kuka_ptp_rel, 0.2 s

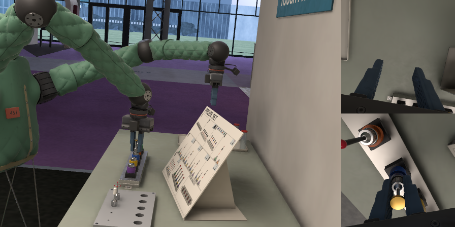R joints 134 15 -132 112 -54 54 157, 667 25 925, 0 0 -100, 100 3 0, 17. L joints 121 43 -111 82 111 -93 53, 873 329 1092, 0 0 -100, 30 -95 0, 46. Torso joints 514. Base. Camera 1300 -1466 1375, -32 93 -19, 94 34 8

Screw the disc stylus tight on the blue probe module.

R: GRIP(31.6)
